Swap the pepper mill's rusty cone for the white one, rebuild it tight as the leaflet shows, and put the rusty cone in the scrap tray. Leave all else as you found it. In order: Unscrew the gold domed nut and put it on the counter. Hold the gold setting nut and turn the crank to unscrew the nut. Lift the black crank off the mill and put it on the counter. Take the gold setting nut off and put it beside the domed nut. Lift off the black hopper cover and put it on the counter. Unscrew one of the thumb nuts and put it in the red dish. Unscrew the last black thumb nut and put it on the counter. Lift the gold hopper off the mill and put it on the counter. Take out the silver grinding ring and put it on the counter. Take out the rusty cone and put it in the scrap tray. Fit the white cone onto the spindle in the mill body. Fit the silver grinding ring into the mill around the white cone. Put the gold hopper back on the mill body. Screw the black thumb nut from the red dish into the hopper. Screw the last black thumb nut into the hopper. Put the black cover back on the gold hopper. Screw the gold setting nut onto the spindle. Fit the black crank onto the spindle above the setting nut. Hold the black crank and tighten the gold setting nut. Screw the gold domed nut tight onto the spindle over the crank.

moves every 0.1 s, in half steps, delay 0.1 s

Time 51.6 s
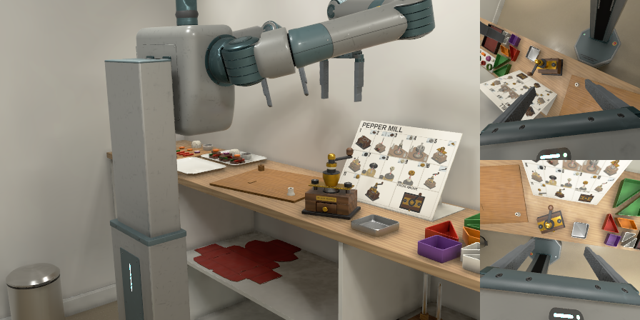C513 R576555693500600499560500420128e605494614 L541562758516589458408529527128e452515819

R491564526 L496558465471466498500
R491562526e509546532 L499556466471468498500
R491564526e509550532 L500554468471468498500
R491564526 L500554468473468497500
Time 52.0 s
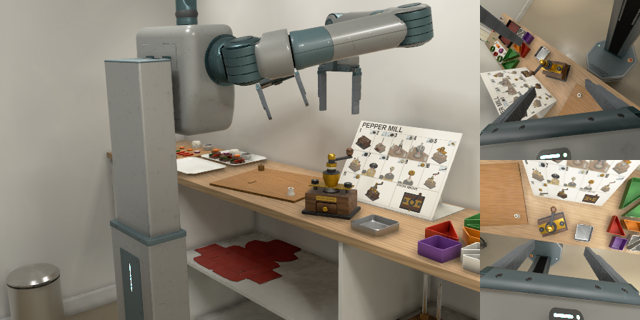C513 R576566698500600500560500420128e607499619 L541572752527581448406533502128e445525820

R493564525 L500554468473466497500
R493562525500502500500 L500556468472466495500
R493562525 L500556468472466495500
R491562526 L500556468473468497500
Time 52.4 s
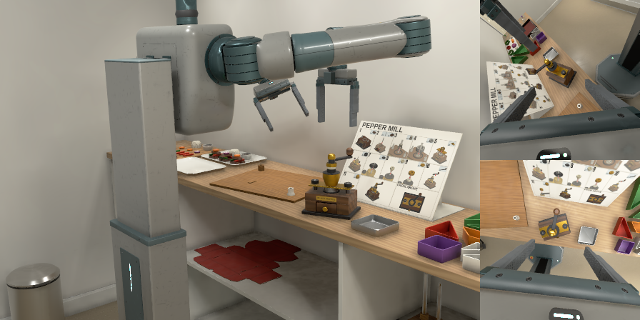C513 R575577702500600499559500420128e608506624 L541581748538572442408533480128e438533820

R491564526 L498556469473468497500
R493560525502500499500 L498554469473468497500
R495544516 L500554468473466497500
L500556468473466497500
